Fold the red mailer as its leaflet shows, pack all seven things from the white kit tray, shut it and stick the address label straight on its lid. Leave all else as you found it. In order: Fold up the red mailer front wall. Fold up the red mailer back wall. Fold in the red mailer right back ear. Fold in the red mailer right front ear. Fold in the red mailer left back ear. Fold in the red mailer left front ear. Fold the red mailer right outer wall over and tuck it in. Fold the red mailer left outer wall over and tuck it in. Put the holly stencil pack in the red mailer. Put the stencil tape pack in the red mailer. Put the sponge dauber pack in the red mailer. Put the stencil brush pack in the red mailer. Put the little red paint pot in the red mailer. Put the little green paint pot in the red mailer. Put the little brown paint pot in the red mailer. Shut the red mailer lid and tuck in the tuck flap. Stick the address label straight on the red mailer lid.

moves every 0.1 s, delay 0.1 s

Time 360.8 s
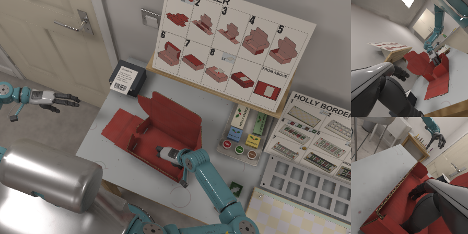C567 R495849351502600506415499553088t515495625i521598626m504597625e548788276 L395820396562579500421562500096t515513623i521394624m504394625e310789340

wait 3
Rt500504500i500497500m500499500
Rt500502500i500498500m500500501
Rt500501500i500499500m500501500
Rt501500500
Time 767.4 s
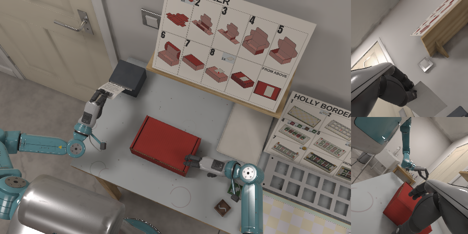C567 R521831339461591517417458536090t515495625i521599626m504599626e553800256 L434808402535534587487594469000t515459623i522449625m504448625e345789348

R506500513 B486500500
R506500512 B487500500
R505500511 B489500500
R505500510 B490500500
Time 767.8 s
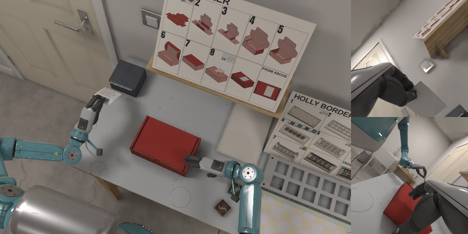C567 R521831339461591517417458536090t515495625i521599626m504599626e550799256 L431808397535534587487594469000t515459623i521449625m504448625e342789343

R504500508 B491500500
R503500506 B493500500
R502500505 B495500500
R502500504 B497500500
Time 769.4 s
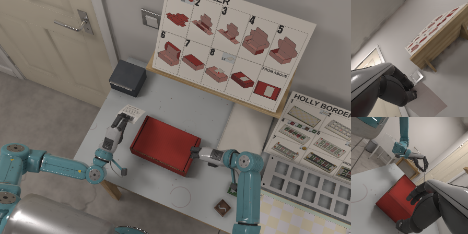C567 R524825346481597515411476539050t515515625i521580626m504579625e548792263 L457808378536534587488594469000t515459623i521449625m504448625e364804339

R501497511499501493500t500511499i500491499m500496500 L534502481499501500500
R499497512499501493500t500502500i500498500m500499500 L533504480
R499497512499501493500t500499500 L532504481e534509491
R499498512499501493500i500503500 L533504481
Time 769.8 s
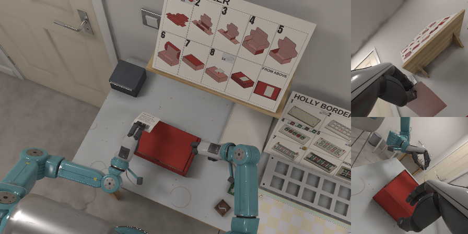C567 R525823351491599514409486540039t515521624i521574625m504576625e548789268 L471809370537534586488594468000t515459623i521449625m504448625e378810336

R499498513500501493500m500501500 L534504482500501499500
R498498513500501493500 L534506481e535505487
R498499514499501494500 L533507482
R498499514499501494500 L531507484
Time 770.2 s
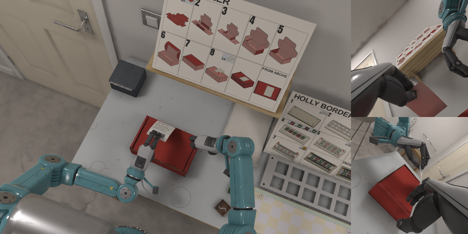C567 R525823356501599513409495541045t515516624i521577625m504577625e546787274 L485811362537534586488594468000t515459623i521449625m504449625e393813332

L519505490
R499499503500500498500 L507502496
hold
L500500500
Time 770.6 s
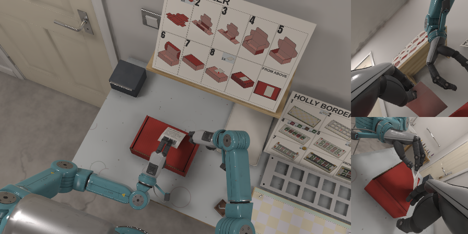C567 R525822360507599512409501542046t515516624i521577625m504577625e544785278 L494813358537534586488594468000t515459623i521450625m504449625e401814327

hold
hold
L498504500
L497509500
L498511500
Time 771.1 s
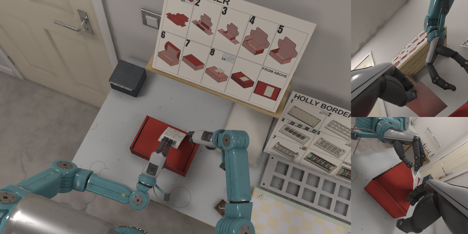C567 R525822360507599512409501542046t515516624i521577625m504577625e544785278 L494814358538534586488594468000t515459623i521450625m504449625e401814327

L499509499
L499509496
L497510494
L497511493
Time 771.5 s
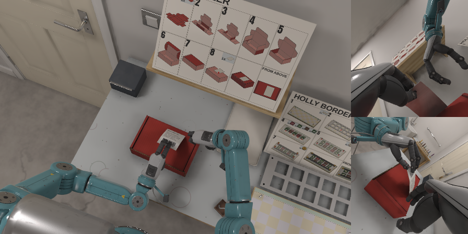C567 R525822360507599512409501542046t515516624i521577625m504577625e544785278 L493818357538534586488594468000t515459623i521450625m504449625e401815326

L497510494
L498510495
L498510496e502501498
L498509496
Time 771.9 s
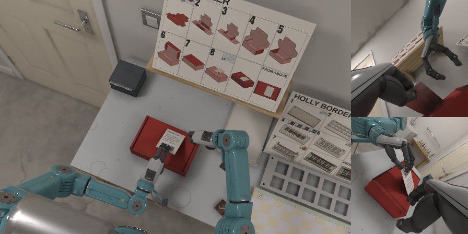C567 R525822360507599512409501542046t515516624i521577625m504577625e544785278 L492822355538534586488594468000t515459623i521450625m504449625e400816324

L499509497
L499510497
L499509497
L499509497
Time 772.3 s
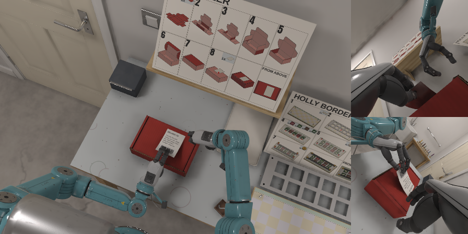C567 R525822360507599512409501542046t515516624i521577625m504577625e544785278 L491826353538534586488594468000t515459623i521450625m504449625e401817322

L499508498
hold
L500501499
hold
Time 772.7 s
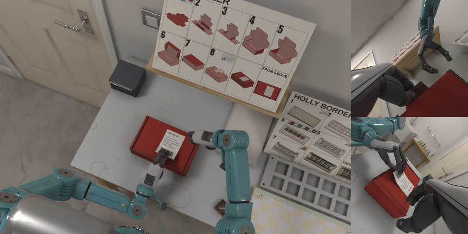C567 R525822360507599512409501542046t515516624i521577625m504577625e544785278 L491829352538534586488594468000t515459623i521450625m504449625e401817321

hold
hold
hold
hold
L499499499
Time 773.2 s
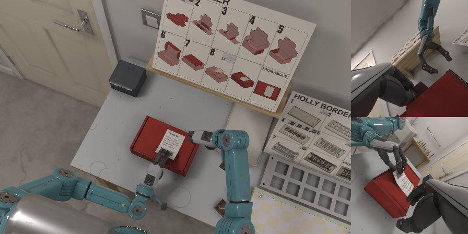C567 R525822360507599512409501542046t515516624i521577625m504577625e544785278 L491829352538534586488594468000t515459623i521450625m504449625e401818321

hold
hold
hold
R487501505
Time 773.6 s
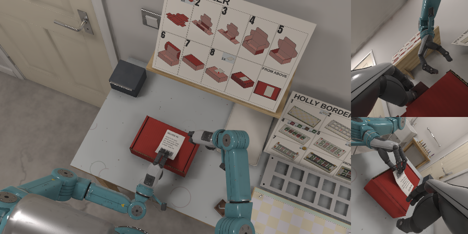C567 R525822360507599512409501542046t515516624i521577625m504577625e544785278 L491829352538534586488594468000t515459623i521450625m504449625e401818321

R474502511499500501500 L500500500
R467503515498500501500
R468503515
R469505514498500501500
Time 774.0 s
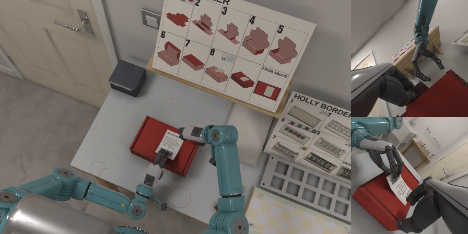C567 R514824364506599510409501542046t515516624i521577625m504577625e540785282 L491829352538534586488594468000t515459623i521450625m504449625e401818321

R470507514498500501500
R471510514498500501500
R473513513498500501500
R484514507498500501500
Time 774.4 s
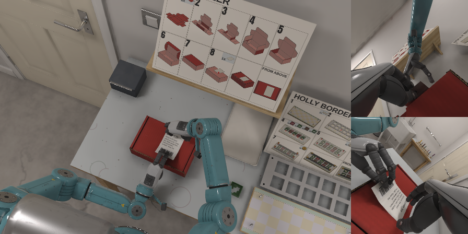C567 R502827370504600507409501541046t515516624i521577625m504577625e532785289 L491829352538534586488594468000t515459623i521450625m504449625e401818321

R494512502
R500510500 Lt501489496i499510496m500506496
R501507500
R501506500
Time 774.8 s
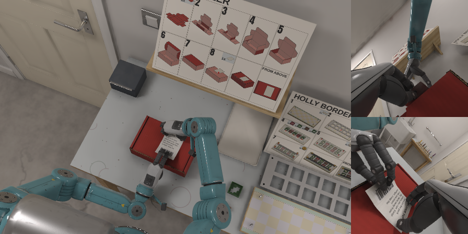C567 R498831371503600506409501541045t515516624i521576625m504577625e527786292 L491829352538534586488594468000t515459623i521450625m504449625e401818321

hold
hold
Ri500502501
hold
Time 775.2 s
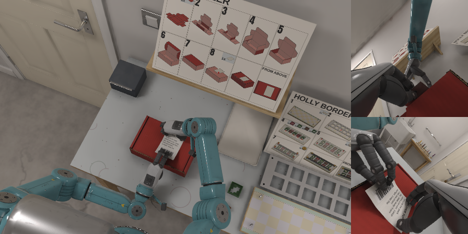C567 R498831371503600506409500541045t515516624i521576625m504577625e527787292 L491829352538534586488594468000t515459623i521450625m504449624e401817321

hold
L500499500t500494498i499505498m501503499
Ri500503500 L500498500t501500500i500501500m500501500
L500497500t500501500i500499500m500499500
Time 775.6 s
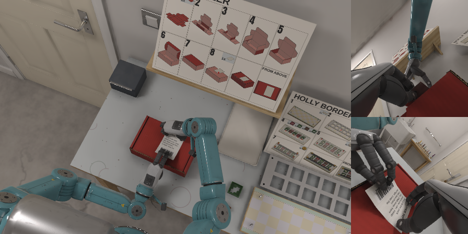C567 R498831371503600506409500541045t515516624i521576625m504577625e527787292 L491829352538534586488594468000t515460624i521450625m504449625e401818321

L500496500t500502500i500498500m499498500
L499496498t500502500i500497500m500497500
Ri500503501 L497498494t500502500i500497500m500497500
L495500489t500506500i500491500m500492500
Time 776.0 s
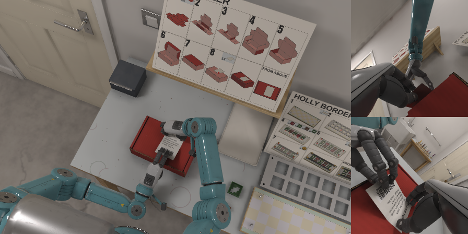C567 R498831371503600506409500541045t515516624i521576625m504577625e527787292 L491827352538534586488594468002t515464624i521447625m504446625e400817321

L493500484t500507499i500491500m500492500
Ri499503500 L492499481t500506499
L490498481t501504499
Ri499502500 L479492490498502502500t500499500e478501509
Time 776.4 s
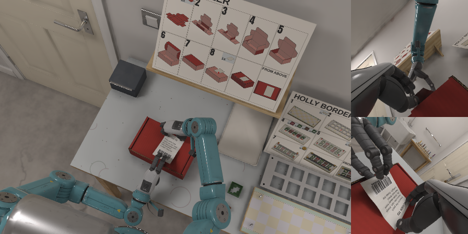C567 R498831371503600506409500541046t515516624i521579626m504577625e527787292 L488827345538534586488594468018t515472624i521438625m504438625e398819319

L468486500496505503500t500497500
Ri500501500 L463484508495507503500t500496501
Ri499500500 L464485513495507503500
L466486516496506503500e456482523
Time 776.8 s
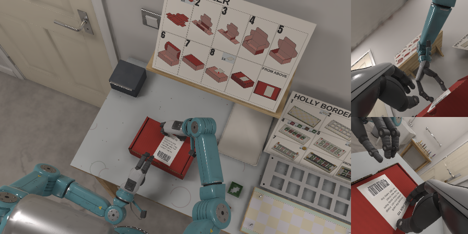C567 R498831371503600506409500541046t515516624i521579625m504577625e527787292 L475822345543541581482591464016t515469624i521438625m504438625e384818325

Ri500500501 L466488518497505502500
L466489519497505502500
L465489520497505502500
L465491521497505503500e455469514
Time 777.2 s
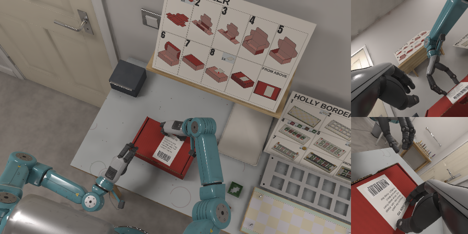C567 R498831371503600506409500541046t515516624i521578626m504577625e527787292 L460817352548546575475589461015t515468625i521438625m504438625e365810334

Ri499500500 L465492522497505503500
L466493523496505502500
L468493522497504502500
Ri500499500 L480496514498503501500
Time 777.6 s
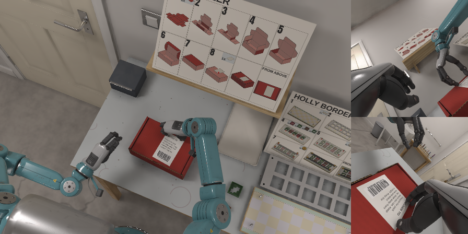C567 R498831371503600506409500541046t515516624i521578626m504577625e527787292 L445813361551552568469585458015t515468625i521438625m504438625e346796338

L493499506
hold
hold
hold
hold
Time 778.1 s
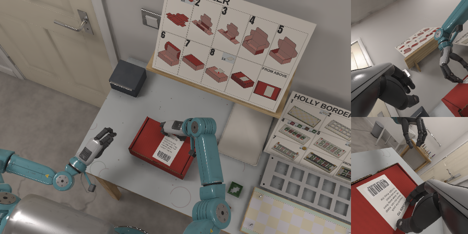C567 R498831371503600506409500541046t515516624i521578626m504577625e527787292 L442813363552553567468585458015t515468625i521438625m504438625e339789337

hold
Ri500499499 L501501501
L501501502
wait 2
Rt499500500 L500501500
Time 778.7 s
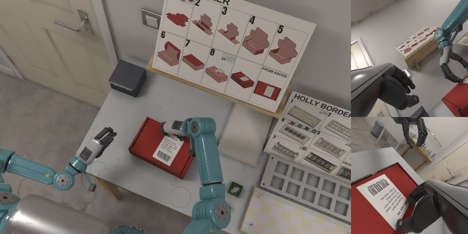C567 R498831371503600506409501541046t515517624i521578625m504577625e527787292 L442813363552553567468585458015t515468625i521438625m504438625e340790338

Ri500498501
R502504499
R501501500
R501497499
R500493498500501499500
R498491494500502500500
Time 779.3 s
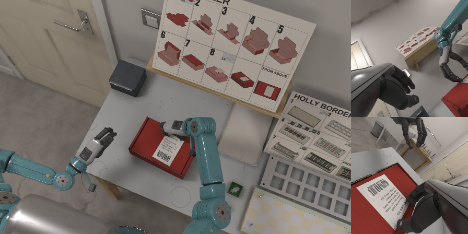C567 R498831371503600506409501541045t515517624i521577626m504577625e528787292 L442813363552553567468585458015t515468625i521438625m504438625e340790337

R495494488499503500500i500501500e511502490
R494497485499504500500
R493499484499504501500
R493501483499503501500
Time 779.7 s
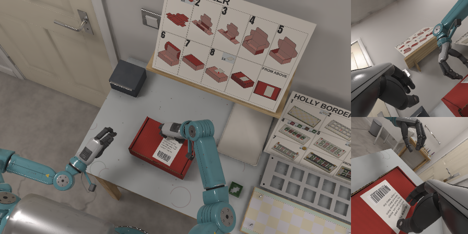C567 R497828367504600505411501545045t515517624i521577626m504577625e532788288 L442813363552553567468585458015t515468625i521438625m504438625e340789337

R492502483499502500500
R493504486500502500500
R495507491
R497508495
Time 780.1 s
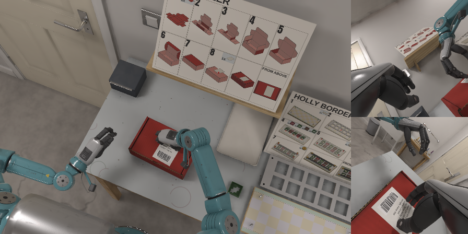C567 R494829360504600504413501549045t515517624i521577626m504577625e535791282 L442813363552553567468585458015t515468625i521438625m504438625e340790337

R498506498
R499504499
R500503500
R500502500
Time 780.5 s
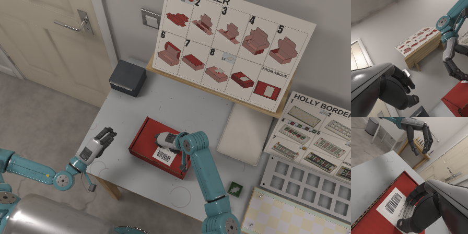C567 R493831359504600504413501549045t515517624i521577626m504577625e535793281 L442813363552553567468585458015t515468625i521438625m504438625e340790337

hold
hold
Ri500501500
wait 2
R500502500
hold
R501502501
R501502502
R501502502499499500500
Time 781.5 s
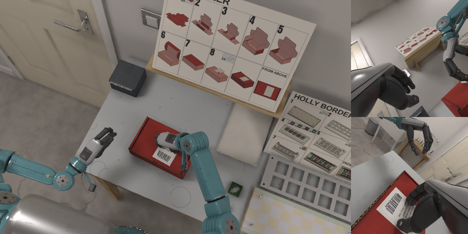C567 R493831359503600505413501549045t515517624i521577625m504577625e535793281 L442813363552553567468585458015t515468625i521438625m504438625e340790337

R501502502499498500500
R501502502500498499500i499502500
R501502502
R501502502500499499500
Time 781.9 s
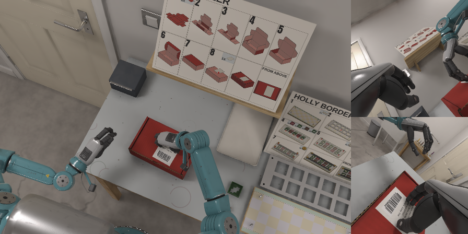C567 R493831360503600504412501547045t515517624i521577625m504577625e534793282 L442813363552553567468585458015t515468625i521438625m504438625e340790337

R501502502500498499500
R501502502
R501502502500499499500
hold
